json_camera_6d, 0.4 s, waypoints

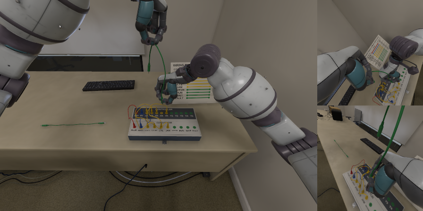R 17 -21 547, -23 82 53, -56 -55 62, 0, tips 24 43 132, 27 69 135, 9 54 82. L -17 -205 389, 1 71 70, -58 58 -57, 0, tips 24 -49 134, 28 -65 136, 9 -56 79. Base. Head 0 45. Camera 628, 0 -71 -71
{"right": {"position": [0.017, -0.021, 0.547], "rotation": [-0.796, 0.153, -0.586, -0.560, -0.552, 0.617], "gripper": 0.000, "thumb": [0.024, 0.043, 0.132], "index": [0.027, 0.069, 0.135], "middle": [0.009, 0.054, 0.082]}, "left": {"position": [-0.017, -0.205, 0.389], "rotation": [0.817, 0.397, -0.418, -0.576, 0.581, -0.575], "gripper": 0.000, "thumb": [0.024, -0.049, 0.134], "index": [0.028, -0.065, 0.136], "middle": [0.009, -0.056, 0.079]}, "base": [0.000, 0.000, 0.000], "head": [-0.001, 0.787]}

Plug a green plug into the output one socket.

{"right": {"position": [0.039, -0.055, 0.503], "rotation": [-0.756, 0.171, -0.632, -0.602, -0.560, 0.569], "gripper": 0.000, "thumb": [0.025, 0.055, 0.127], "index": [0.029, 0.058, 0.129], "middle": [0.009, 0.055, 0.078]}, "left": {"position": [-0.037, -0.187, 0.399], "rotation": [0.789, 0.364, -0.495, -0.610, 0.562, -0.558], "gripper": 0.000, "thumb": [0.025, -0.054, 0.131], "index": [0.029, -0.060, 0.133], "middle": [0.009, -0.056, 0.079]}, "base": [0.000, 0.000, 0.000], "head": [0.000, 0.787]}
